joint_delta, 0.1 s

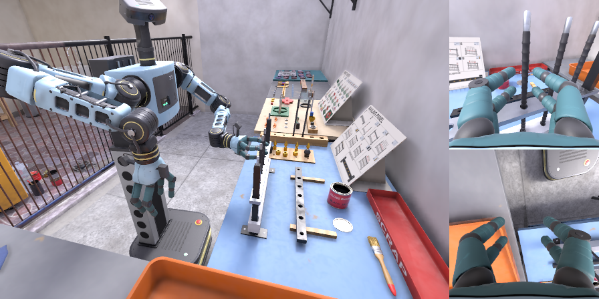R joints 43 126 -58 130 105 -67 -71, 272 -459 221, 0 1 -100, 18 98 0, 59, tips 19 -38 131, 19 37 131, -19 37 131, -19 -37 131. L joints 52 12 -92 94 139 62 8, 536 -122 218, 92 -40 -1, -40 -92 2, 25, tips 19 21 131, 19 -21 131, -19 -21 132, -19 22 131. Torso joints 692. Base. Camera 557 -865 618, -20 86 -47, 98 21 -3

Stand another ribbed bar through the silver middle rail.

R500501500501500500500501t500500500i500500500m500500500r500500500 L488523493547492523488501t500500500i500500500m500500500r500501500 B500500500
